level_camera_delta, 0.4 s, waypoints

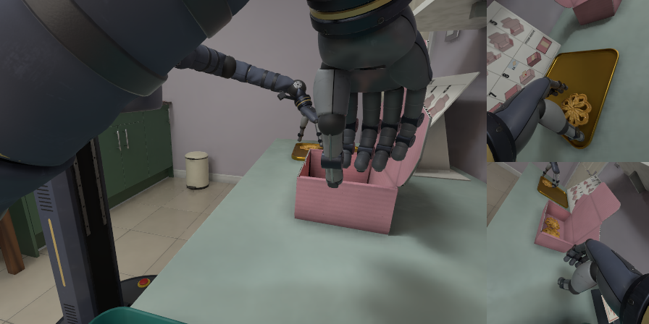R 103 68 238, 5 100 7, 63 -9 77, 36, tips 15 21 124, 22 72 126, 4 72 125, -12 73 122, -28 75 109. L 264 176 930, 0 100 0, -57 1 82, 96, tips 15 10 123, 21 -104 125, 4 -104 125, -13 -104 122, -28 -103 103. Base. Camera 1011, 0 27 96, 100 -1 0

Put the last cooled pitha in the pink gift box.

R500500500500500500501t500500500i500500500m500500500r500499500l500500500 L500517499500500500500t500500500i500500500m500500499r500500500l500500500 B500500500
